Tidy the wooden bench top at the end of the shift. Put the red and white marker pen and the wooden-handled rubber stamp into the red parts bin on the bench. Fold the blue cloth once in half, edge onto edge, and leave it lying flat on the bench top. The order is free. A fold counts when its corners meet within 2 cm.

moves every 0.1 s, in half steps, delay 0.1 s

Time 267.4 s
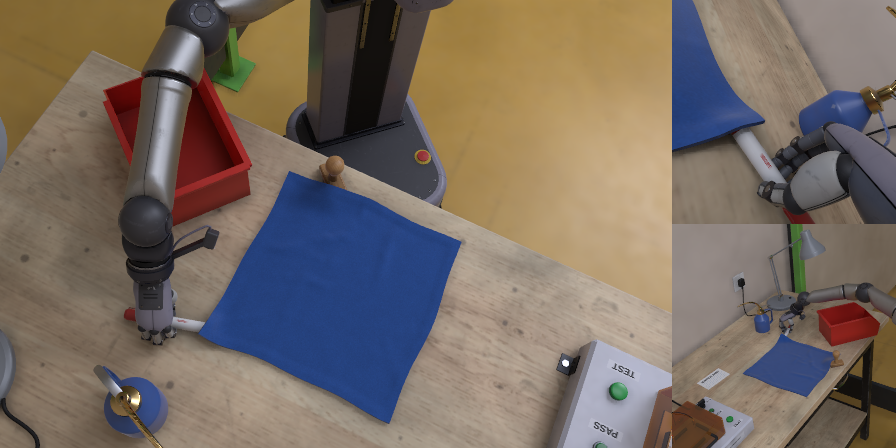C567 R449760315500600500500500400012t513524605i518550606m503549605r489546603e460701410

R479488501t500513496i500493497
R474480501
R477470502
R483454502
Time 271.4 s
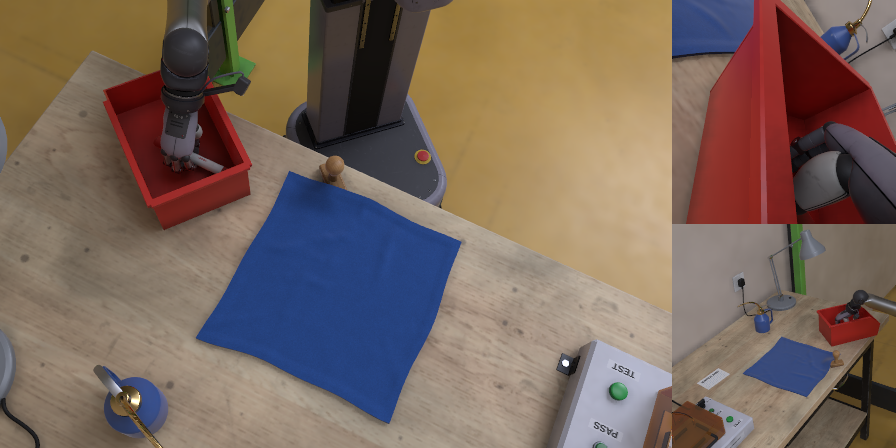C567 R453757385502599510474511404012t513525605i517550606m503549605r489546603e453738472

hold
hold
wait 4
R503500496
hold
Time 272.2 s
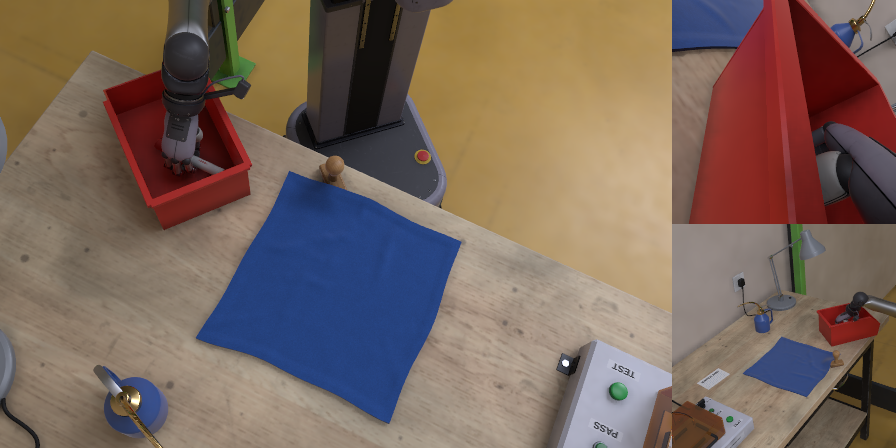C567 R452759385502599510474511404012t513525605i517550606m503549605r489546603e454738473

hold
R502498499
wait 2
Rt499507499i500496499m500498500r501498499
R502496499t500501500i500499500m500499500r500499500
Rt500499500i500501500m500501500r500502500
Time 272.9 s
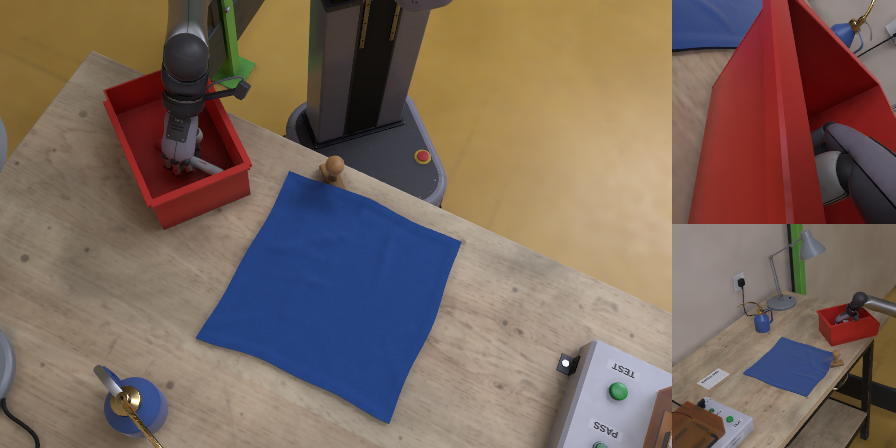C567 R452759384502599510474511404012t513524605i517550606m503549605r489546603e454738473

R502494499t500498500i500503500m500503500r500503500
Rt500497499i500504499m500504499r500504500
R503490501t500494499i500510499m500508499r500510500
R503468501t500487499i500516499m500513500r500518500
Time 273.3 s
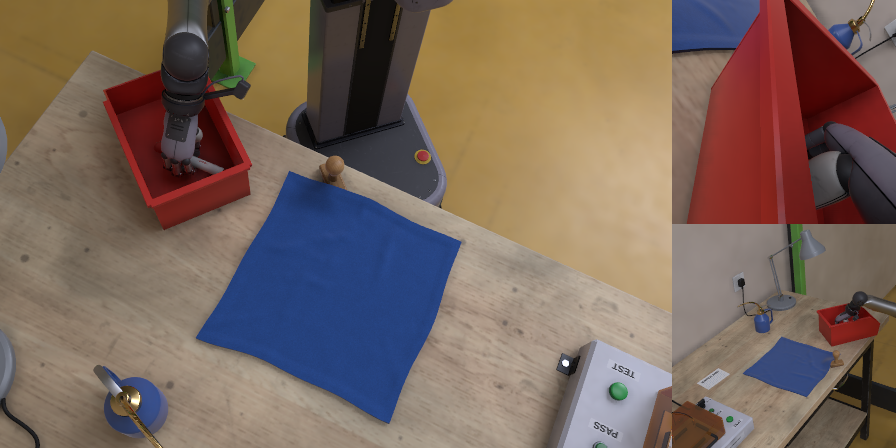C567 R452758384502599510474511404017t513522605i517553606m503551605r489549603e453738472

R502440499t500484500i500518500m500517501r500522499
R502408499t500489500m500515501e482480467
R504388498e477474453
R506374499e475468443
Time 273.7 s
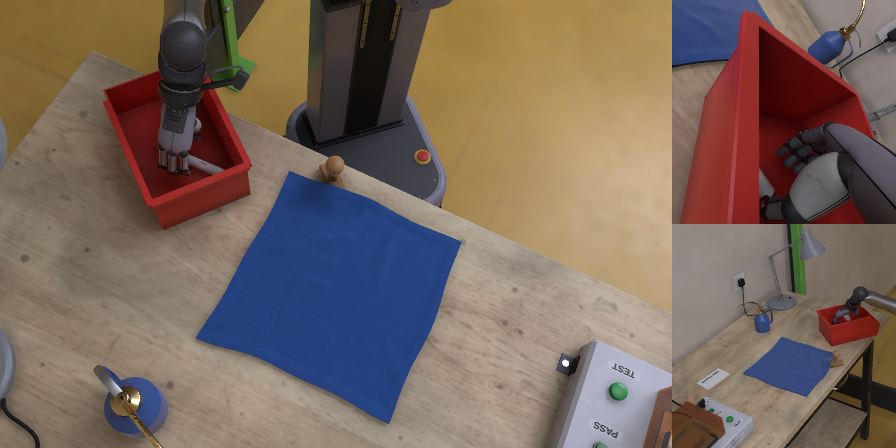C567 R452750384502599510474511404050t513507604i517571606m503568605r489571602e452735470

R509374500e473452444
R524396499500490500500e476448460
R545424496497478499500
R564458494497466499500
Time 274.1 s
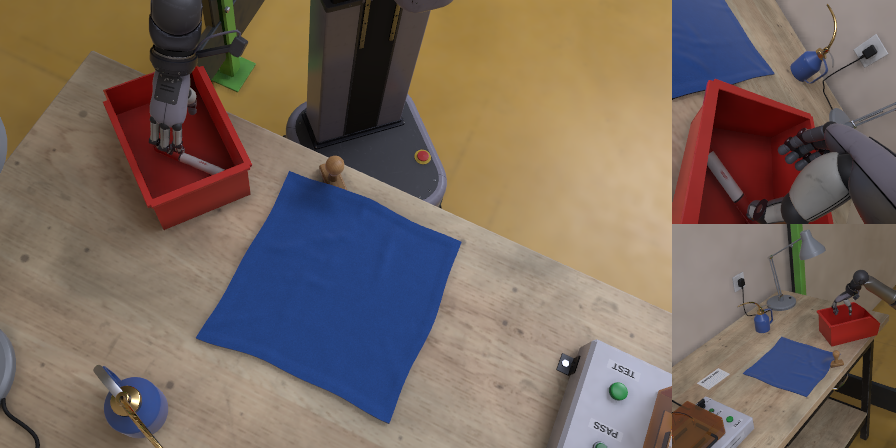C567 R454729384502599510475510404054t513506604i517573606m503572605r489573602e447728461

R574480493497460499500
R581494492496456497500
R583500493495454498500
R584500495495454498500
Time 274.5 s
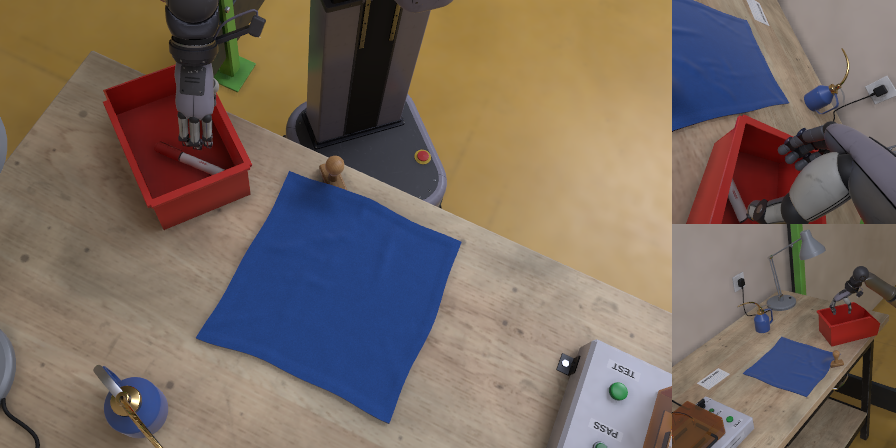C567 R465724383501600509496509400054t513506604i517573606m503572605r489573602e446725457

R586500494495456498500
R586500494496456497500
R585502492496456497500
R585502492496454497500
